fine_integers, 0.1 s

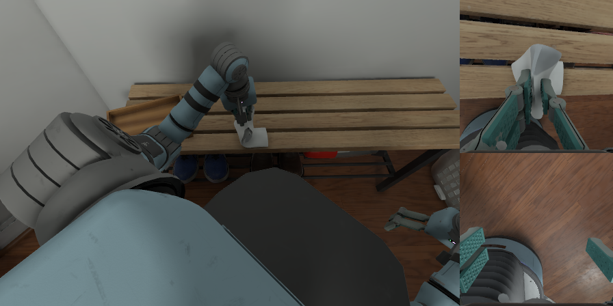R 454 -212 490, 0 0 -100, 0 -100 0, 120. L 420 317 552, 27 0 -96, 73 -65 20, 11. Camera 81 48 1079, 36 35 -86, 69 -72 -1
45435,-21171,48971,31407,-1,-49,11995,41983,31731,55178,27307,12568,3692,1084

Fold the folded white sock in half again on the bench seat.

45437,-21174,48978,31407,0,-19,11999,41022,33296,56789,26550,13916,4498,570
